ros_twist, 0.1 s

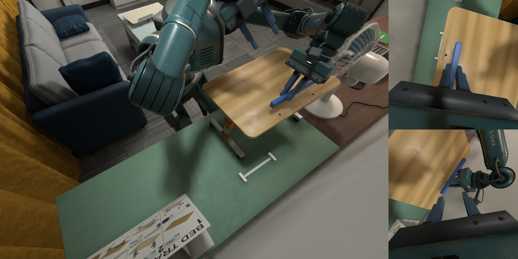R 329 -109 447, 63 21 -74, 58 50 64, 44. L 447 -95 290, -14 -38 -92, -92 38 -1, 13. Base. Camera 445 -571 697, -34 43 -83, 82 57 -4

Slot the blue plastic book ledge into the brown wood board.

right_twist: {linear: {x: 0.000, y: 0.000, z: 0.000}, angular: {x: 0.00, y: 0.00, z: 0.00}}
right_gripper: {position: 0.044}
left_twist: {linear: {x: 0.069, y: -0.036, z: -0.031}, angular: {x: 0.00, y: 0.00, z: 0.00}}
left_gripper: {position: 0.000}
cmd_vel: {linear: {x: 0.000, y: 0.000}, angular: {z: 0.00}}
